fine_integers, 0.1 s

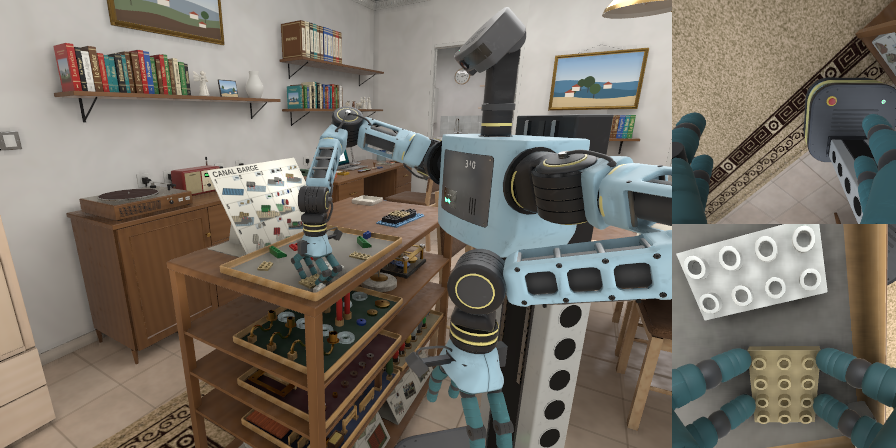R 416 -169 4, 1 0 -100, -54 84 0, 40, tips 19 -28 113, 19 28 112, -19 28 113, -19 -28 113. L 283 343 -1, 0 0 -100, 0 -100 0, 112, tips 19 66 131, 19 -66 131, -19 -66 131, -19 66 131. Base. Camera 544 734 421, -19 -94 -27, -98 20 -2
41607,-16886,360,-8794,30068,-17,4025,1857,-2843,11285,1857,2802,11238,-1857,2835,11283,-1857,-2831,11272,28308,34264,-118,-31398,-9,-5,11170,1855,6611,13104,1857,-6612,13102,-1857,-6611,13102,-1857,6615,13101,0,0,0

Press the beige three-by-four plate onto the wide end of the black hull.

41547,-16859,132,-8799,30073,-39,2268,1857,-2502,11123,1857,2307,11062,-1857,2339,11123,-1857,-2232,11073,28316,34260,-115,-31399,-9,11,11170,1855,6612,13104,1857,-6612,13102,-1857,-6611,13102,-1857,6616,13100,3,-3,2
